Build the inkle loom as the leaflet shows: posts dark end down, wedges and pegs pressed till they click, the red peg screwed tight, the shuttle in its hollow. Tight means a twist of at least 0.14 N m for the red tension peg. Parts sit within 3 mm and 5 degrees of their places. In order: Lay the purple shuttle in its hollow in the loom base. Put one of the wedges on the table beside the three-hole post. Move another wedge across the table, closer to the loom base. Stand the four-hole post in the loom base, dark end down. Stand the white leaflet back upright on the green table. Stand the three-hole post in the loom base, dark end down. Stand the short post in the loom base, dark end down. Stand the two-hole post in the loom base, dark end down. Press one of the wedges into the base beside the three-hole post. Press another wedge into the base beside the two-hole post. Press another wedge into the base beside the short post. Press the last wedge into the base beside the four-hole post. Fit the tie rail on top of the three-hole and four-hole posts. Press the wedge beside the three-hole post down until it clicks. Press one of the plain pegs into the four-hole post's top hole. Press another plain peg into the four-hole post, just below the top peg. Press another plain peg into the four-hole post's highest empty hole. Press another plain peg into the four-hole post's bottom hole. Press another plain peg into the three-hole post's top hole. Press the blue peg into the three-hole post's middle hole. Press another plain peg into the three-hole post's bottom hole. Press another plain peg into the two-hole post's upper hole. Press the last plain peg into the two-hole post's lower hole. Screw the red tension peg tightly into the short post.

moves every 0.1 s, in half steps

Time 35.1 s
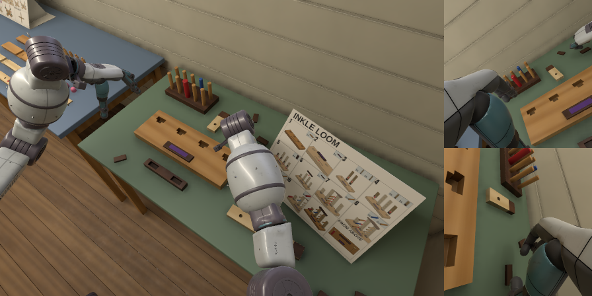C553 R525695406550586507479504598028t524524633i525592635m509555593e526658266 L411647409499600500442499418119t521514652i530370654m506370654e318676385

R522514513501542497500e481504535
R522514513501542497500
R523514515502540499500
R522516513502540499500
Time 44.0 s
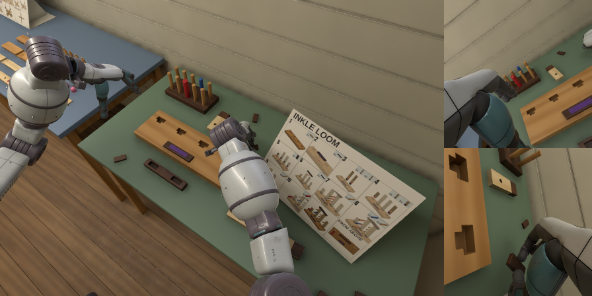C553 R526698393555583496495509599008t524536634i527575635m509556578e528661261 L411647409500600499442499418119t521514652i530370654m506370654e318676385

R490498457498460505500e529492434
R492496456498460505500
R490498457496460506500
R488496457496460506500
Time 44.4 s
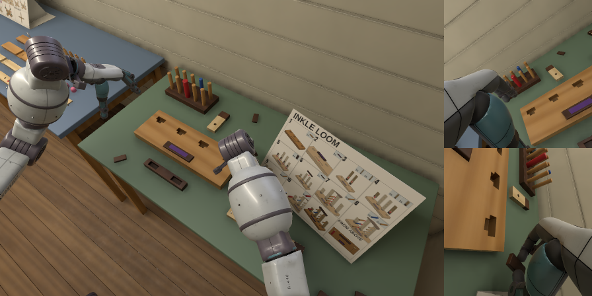C553 R524697385553584509468510594008t524536634i527575635m509556578e533660248 L411647408500600499442499418119t521514652i530370654m506370654e318676385

R486496458498460505500
R488496457498460507500
R488498456498460507500
R486498456496460506500e512490453
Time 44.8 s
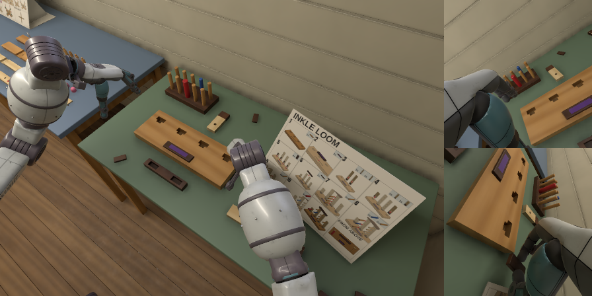C553 R521696377546586522443510581008t524536634i527575635m509556578e536660237 L411647408500600499442499418119t521514652i530370654m506370654e318676385

R484498457496460506500
R486496458498460505500
R488498456498460505500
R491502452498460505500
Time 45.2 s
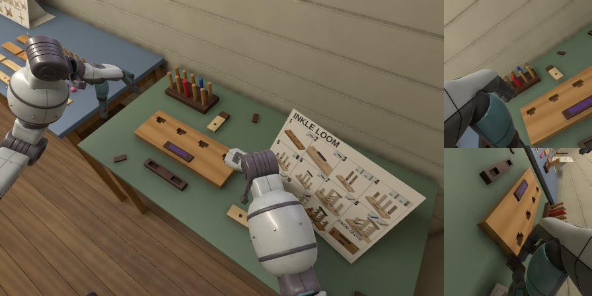C553 R517696369537587532423509563008t524536634i527575635m509556578e538659229 L411647409500600499442499418119t521514652i530370654m506370654e318676385

R496504450498460507500
R503510445501460508500
R511514443504460509500e503508450
R519522437507462508500
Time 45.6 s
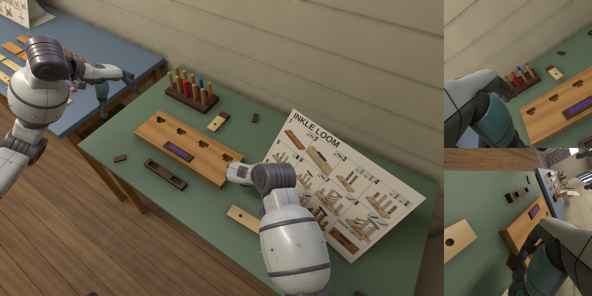C553 R517697360525588540410506542008t524537634i527575635m509556578e539661220 L411647409500600499442499418119t521514652i530370654m506370654e318676385

R528530438508464510500
R525546448505472509500
R517556466505482507500
R509554484
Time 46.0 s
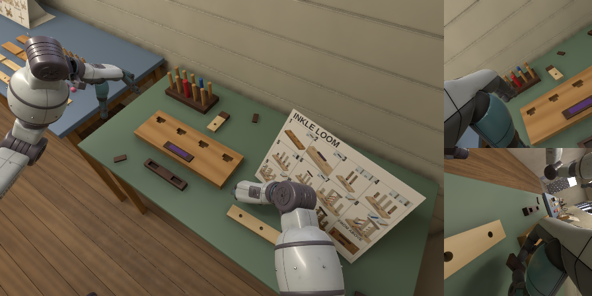C553 R520703349511587549402500522008t524537634i527575635m509556578e538665210 L411647408500600500442499418119t521514652i530370654m506370654e318676385

R504542494500496500500t501510496i502490495
R500522500t501506497i501494497
hold
hold
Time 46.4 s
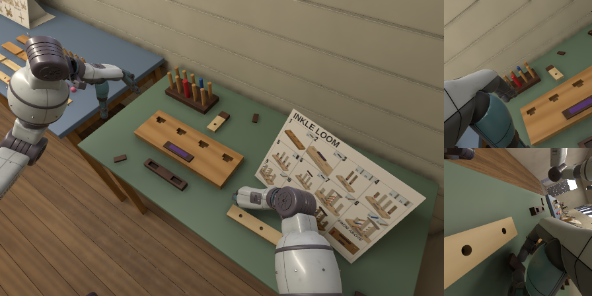C553 R521710348509586550402499519008t524536633i527575635m509556578e537667210 L411647409500600499442499418119t521514652i530370654m506370654e318676385

hold
hold
R500504500498500501500
R502506499
R503510501
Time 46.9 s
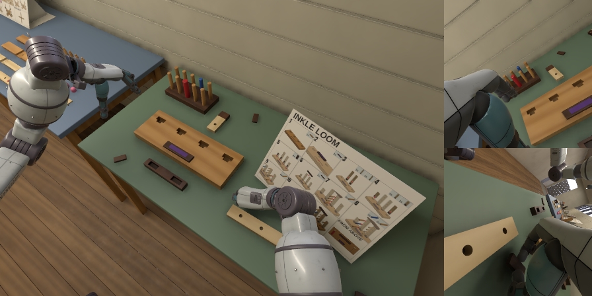C553 R521711348509587549402499519008t524536633i527575635m509556578e537668210 L411647409500600499442499418119t521514652i530370654m506370654e318676385

R502510499
R500508500
R500506500e501494497
R500506500
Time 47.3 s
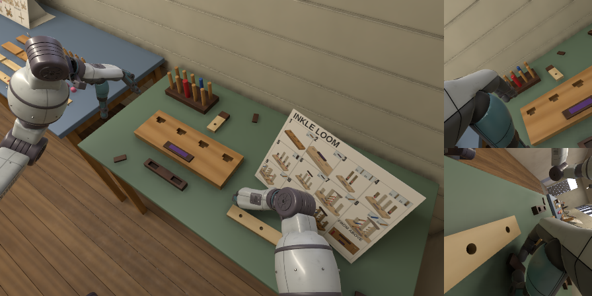C553 R521713348509587549402499519008t524536633i527575635m509556578e537668210 L411647409500600499442499418119t521514652i530370654m506370654e318676385

R500506500
R500506500
R500506500
R500506500
R500500500t501508497i502492496
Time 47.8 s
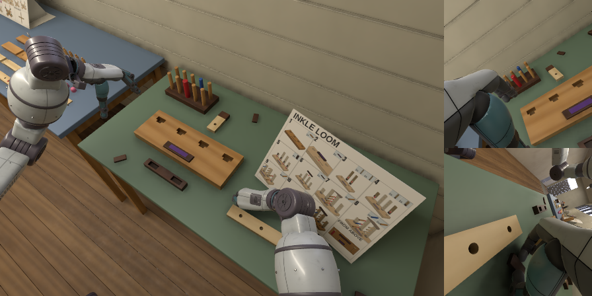C553 R521714348509587549402499519008t524536633i527575635m509556578e537668210 L411647408500600499442499418119t521514652i530370654m506370654e318676385

Rt501509497i502491496
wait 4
Rt501508497i501493496
Rt500503499i500497499
Rt500499500i500501500
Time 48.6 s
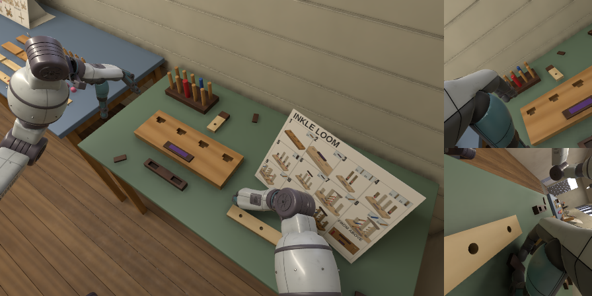C553 R521714348509587549402499519009t524536633i527575635m509556578e537668210 L411647409500600499442499418119t521514652i530370654m506370654e318676385

hold
Rt500499500i500501500
Rt500499500i500501500
Rt500497500i500502500
Rt500493501i499508500m500499503
Rt500491500i498513499m500498508
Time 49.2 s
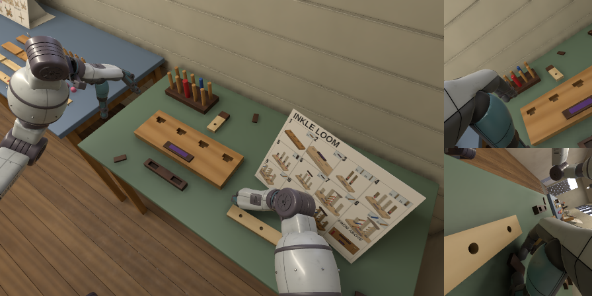C553 R521714348509587549402499519017t524531634i527581635m509555580e537668210 L411647409500600499442499418119t521514652i530370654m506370654e318676385

Rt500492500i497516499m500498509
Rt500497499i498509499m500499509
Ri499502500m500500507
Rt500501500i500497501m500501505
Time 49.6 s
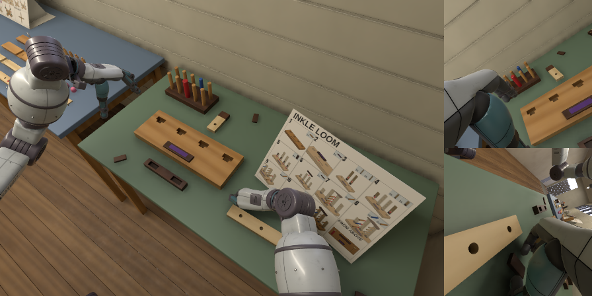C553 R521714348509587549402499519026t524526633i525592635m509554591e537668210 L411647409500600499442499418119t521514652i530370654m506370654e318676385

Rt500501500
hold
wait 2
Li499500500m500504500
Li497500500m500529496
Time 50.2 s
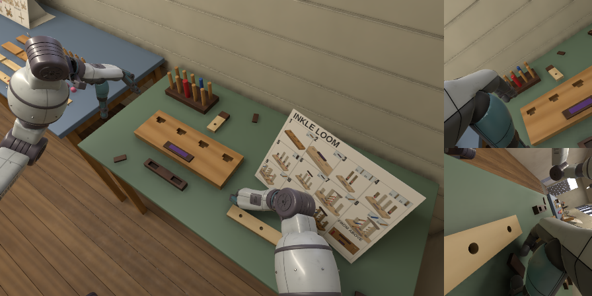C553 R521714348509587549402499519025t524526633i525590635m509555592e537668210 L411647409500600499442499418119t521514652i529370654m506372654e318676385

Li494500499m501562475
Li493500499m502565452
Lm502543447
Lm502517466
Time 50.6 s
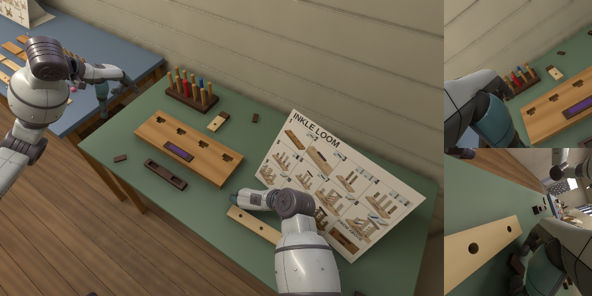C553 R521714348509587549402499519025t524526633i525590635m509555592e537668210 L411647409500600499442499418087t521514652i522371653m508442604e318676385

Lm501505488
Lm500502493
Lm500501495
hold
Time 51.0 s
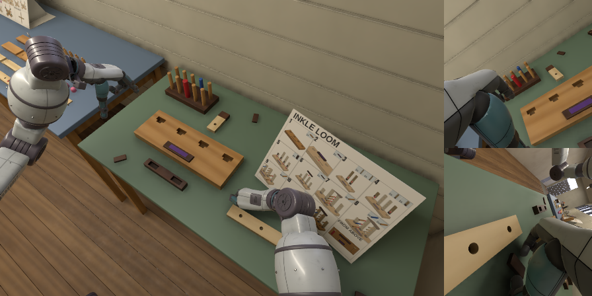C553 R521714348509587549402499519025t524526633i525590635m509555592e537668210 L411647409500600499442499418085t521514652i522371653m508446593e318676385

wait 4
R500498500 L503502501i499503501
R500486500 L519508506503504501500t500496501i499511502e493488503
R500470500 L540516511507510502500t500493502i500514502e483474506
R500450500 L561526515512516504500t500490501i500514501e483454511
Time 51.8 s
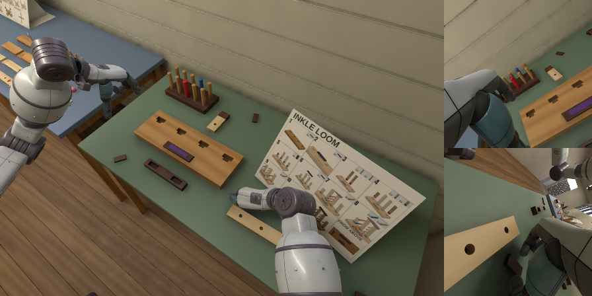C553 R521711348509587549402499519025t524526633i525590635m509555592e537667210 L414648410499600501440500420077t522511653i521381655m508446593e317673386

R500438500 L578534520514520503500t500489500i500511500e485452512
R500434500 L593542525517524504500t500489500i500511500e514470510
R500444500 L600546529517526504500t500490500i500511495e541498506
R500458500 L607550528518526504500t500490500i501511489e559514504
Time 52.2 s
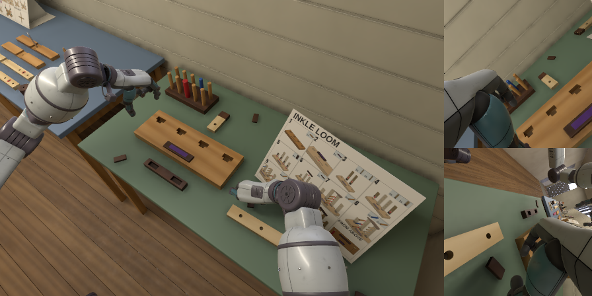C553 R521699348509587549402499519025t524526633i525590635m509555592e538662211 L431656415495599512428505431056t522497653i521396654m508446593e320667388

R500474500 L607548530520526503500t500490499i502510484
R500484500 L605548529521528505500t500490493i502507487
L605546529521528505500t501489487
L604548527521528505500t502489482i501502496
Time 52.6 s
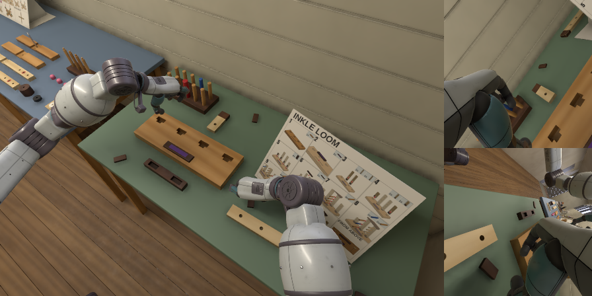C553 R521695348509587549402499519025t524526633i525590635m509555592e539661211 L452666421494597525416509446037t522484648i524407637m508446593e333670388

L605548529521530505500t501495490
L605548529521530505500t501496492
L605548529521530505500t500500501i500501499m500500499
L604548527520528503500t500495500i501505498m500500497e563504491
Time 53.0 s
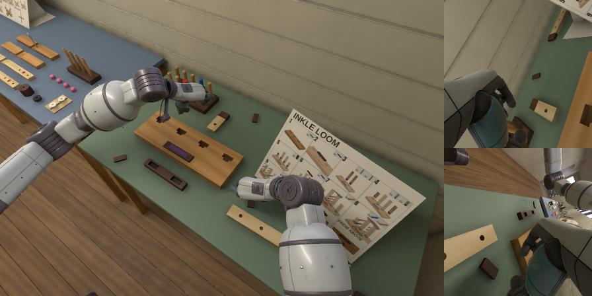C553 R521695348509587549402499519025t524526633i525590635m509555592e539661211 L473675427496592538407510465029t524477635i525408635m508446593e347672387

L604548527520528503500t500499498i500501500m500499500
L603548530521530505500t500498499i500502500m501500500
L604550527521530505500t501501497i500497501m500500502
L605548529521528505500i500498500
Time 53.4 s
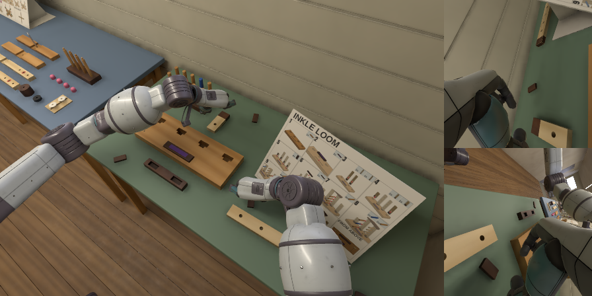C553 R521695348509587549402499519025t524526633i525590635m509555592e539661211 L494685434501586550402509485026t524475635i525410635m509446592e361672385

L604548527521528505500
L603548530521530505500
L602550528520530503500
L600548529520528503500
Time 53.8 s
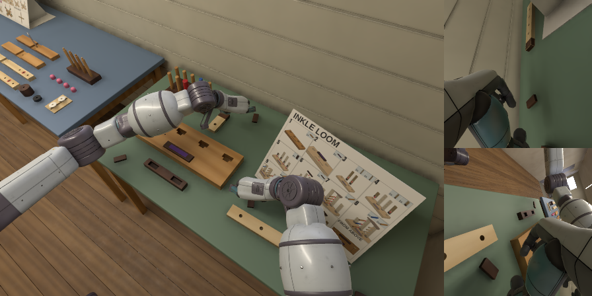C553 R521695348509587549402499519025t524526633i525590635m509555592e539661211 L514694440508580560400506505028t524475633i525408635m508446593e378670380

L598546527518526504500
L586538525517522504500
L572532520514518503500
L554524514511514500500
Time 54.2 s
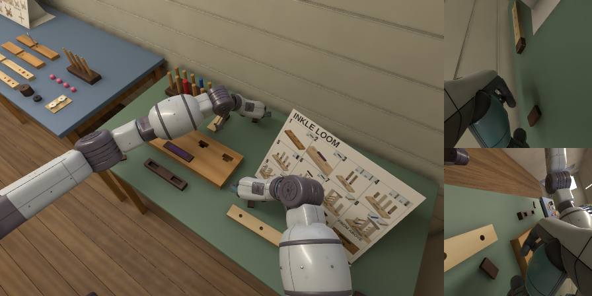C553 R521695348509587549402499519025t524526633i525590635m509555592e539661211 L530702445514574566402501519028t524475633i525408635m508446593e396666371

L538518509508510499500
L519510506
L507502502
hold
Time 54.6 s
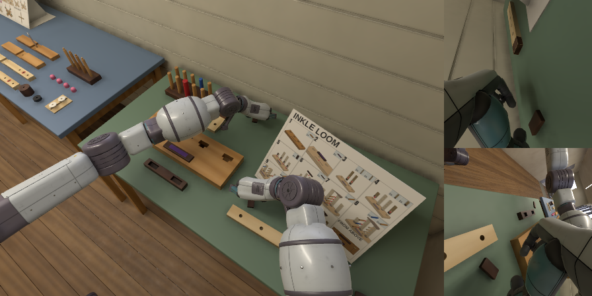C553 R521695348509587549402499519025t524526633i525590635m509555592e539661211 L537704447518571568403500525028t524475633i525408635m508446593e403665368

hold
hold
L499508503
L496516506501502502500
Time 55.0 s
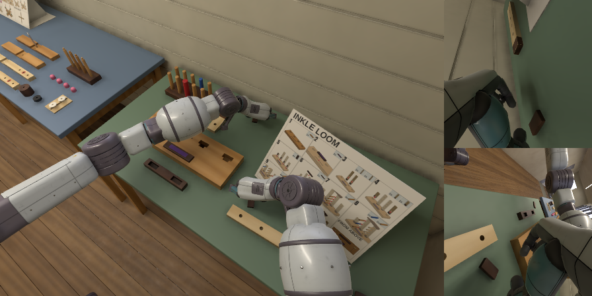C553 R521695348509587549402499519025t524526633i525590635m509555592e539661211 L537705447518571568403501525028t524475633i525408635m508446593e402665368

L493522509
L493522509
L493522509
L495522508
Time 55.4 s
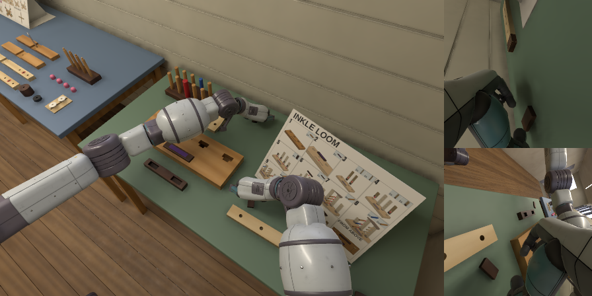C553 R521695348509587549402499519025t524526633i525590635m509555592e539661211 L536709449518571568403500526028t524475633i525408635m508446593e402666367

hold
L499506503
L500498500
L500500500501498502500
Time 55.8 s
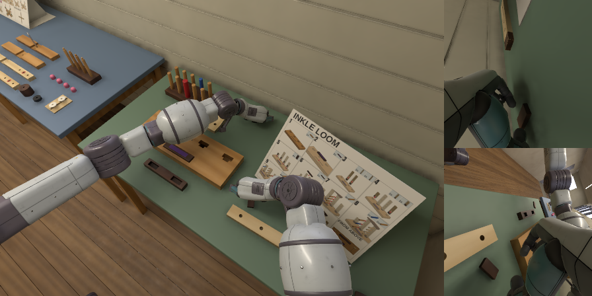C553 R521695348509587549402499519025t524526633i525590635m509555592e539661211 L535711449518571568403500526028t524475633i525408635m508446593e403667367

hold
L500500500500500500500
L500502500
L500506500
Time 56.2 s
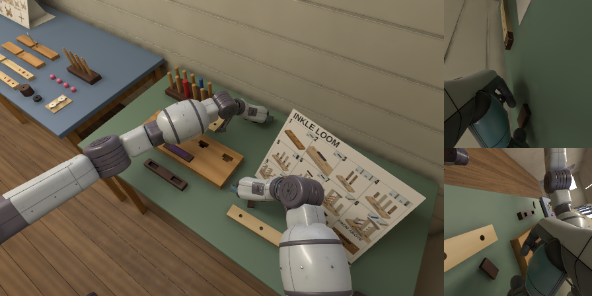C553 R521695348509587549402499519025t524526633i525590635m509555592e539661211 L535711449517571569403499525028t524475633i525408635m508446593e403667367

L502508499500498500500
L500510500
L500508500
L500508500
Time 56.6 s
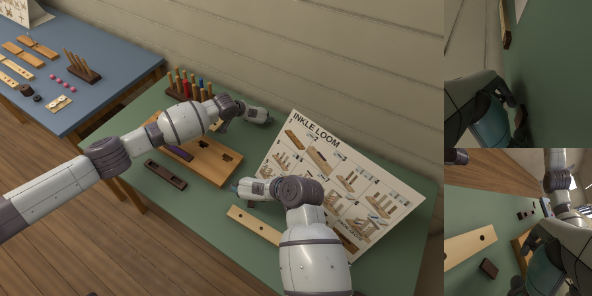C553 R521695348509587549402499519025t524526633i525590635m509555592e539661211 L535713449517571569403499524028t524475633i525408635m508446593e403668366

L500506500
L500508500
L500500500
hold
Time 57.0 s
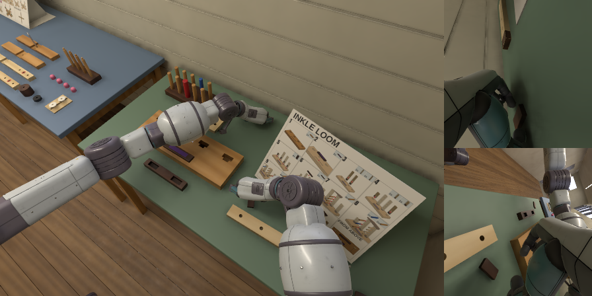C553 R521695348509587549402499519025t524526633i525590635m509555592e539661211 L535713449517571569403499524028t524475633i525408635m508446593e403668366

Li500500501
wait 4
L500502500
L500504500
hold
hold
Lt500496500i501504500
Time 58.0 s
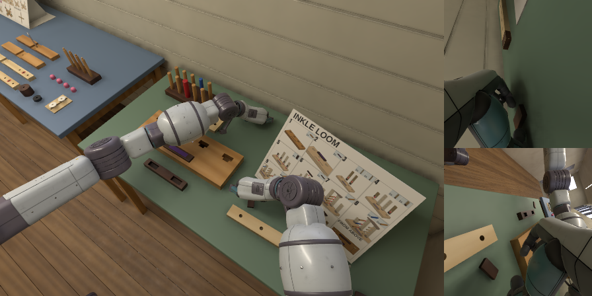C553 R521695348509587549402499519025t524526633i525590635m509555592e539661211 L535713449517571569403500524028t524476633i524408635m508446593e403668366

Lt500495500i501505500
Li501505500
Lt500496500i501505500
Li501505500
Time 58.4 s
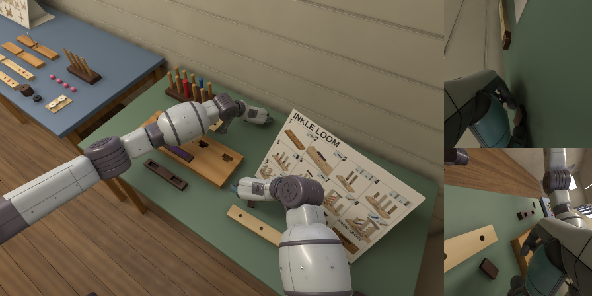C553 R521695348509587549402499519025t524526633i525590635m509555592e539661211 L535713449517571569403500524020t525470633i525413635m508446593e403668366

Li501505500
Lt500498500i501505500
Lt500498500i501505500
Lt500497500i501505500
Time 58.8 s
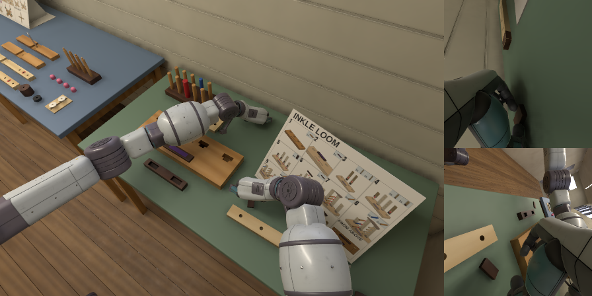C553 R521695348509587549402499519025t524526633i525590635m509555592e539661211 L535713449517571569403500524015t525467633i526418635m508446593e403668366

Lt499497500i500505500
Lt499497500i500505500
Lt500497500i501505500
Lt500497500i501505500
Lt500497500i500502500
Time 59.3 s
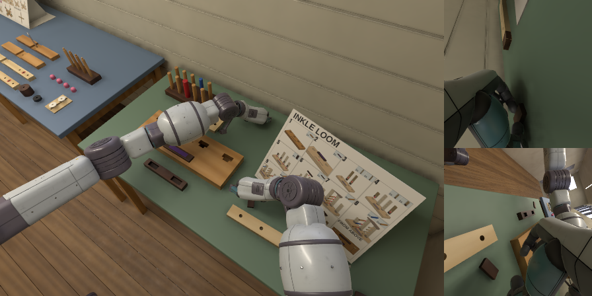C553 R521695348509587549402499519025t524526633i525590635m509555592e539661211 L535713449517571569403500524010t524464633i526422635m508446593e403668366

Lt500498498i500504498m500500499
Lt501493496i501508495m500501496
Lt502488494i503513493
Lm500500496
L498496501t501487496i502513495m500500496
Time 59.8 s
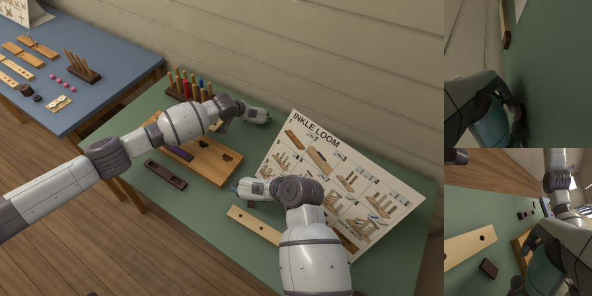C553 R521695348509587549402499519025t524526633i525590635m509555592e539661211 L535713449517571569403500524007t524463632i527424634m508446589e403668366

L498478501t501487495m500500496
L490460502500502500500t501488496m500500496
L461448500500504500500t501492497i502508496m500500496
L427452500500506500500t500494497i501506497m500500496
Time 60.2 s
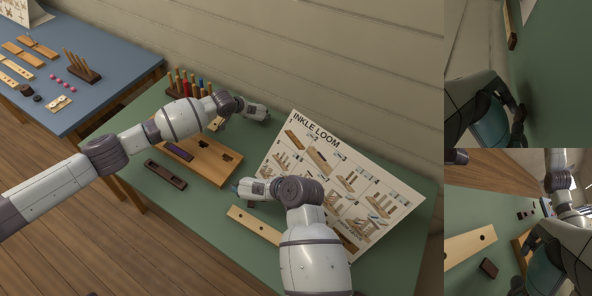C553 R521695348509587549402499519025t524526633i525590635m509555592e539661211 L534708449517571569403499525007t524463633i526424635m508446585e398667370

L401464499500508500500m500500496
L391476500499508498500t500492497i501508497m500500497
L388484497498510501500t501491496i502509496m500499497e369524545
L388486497498510501500t501489496i502510495e374516539
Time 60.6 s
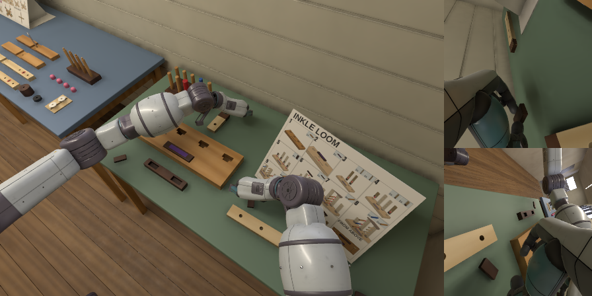C553 R521695348509587549402499519025t524526633i525590635m509555592e539661211 L512701448521570568405500530008t524463633i527425635m509446580e373673380

L388484497498510501500t501488495i502512494m500498499e377510531
L385490496498510501500t501487494i502513493
L386488498498510501500
L385490496498510501500
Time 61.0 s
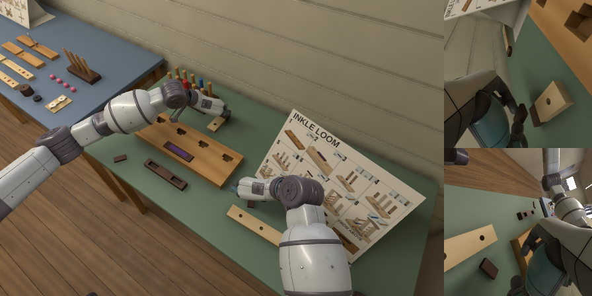C553 R521695348509587549402499519025t524526633i525590635m509555592e539661211 L493698448526570567407500536008t524463633i526425635m508444579e349676385

L385492494496512501500
L386492492498512501500
L386494492498514501500
L387496489498514501500
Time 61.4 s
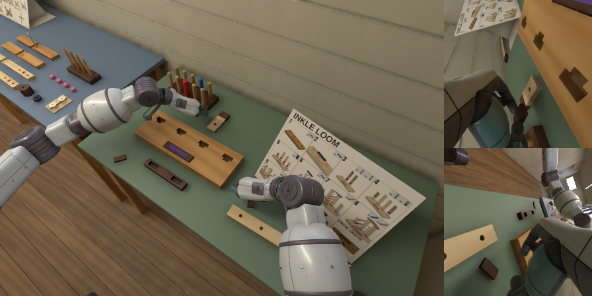C553 R521695348509587549402499519025t524526633i525590635m509555592e539661211 L471696446531570564410500543008t524463633i526425635m508444579e326677386

L384496488498516501500e387488489
L386498485498516501500e387484485
L386500485498518501500
L388502480498520501500
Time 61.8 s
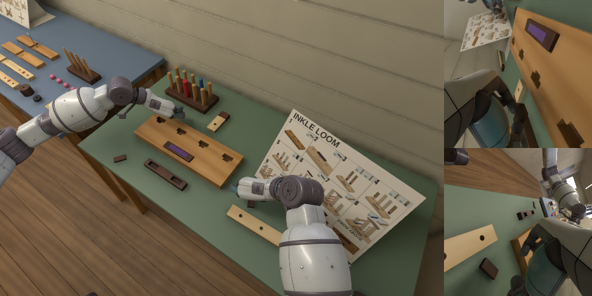C553 R521695348509587549402499519025t524526633i525590635m509555592e539661211 L448695443537570561415500552008t524463633i526425635m508444579e303674382

L387506478498520501500
L387508478498522501500
L388510476498524501500
L389512471498524501500
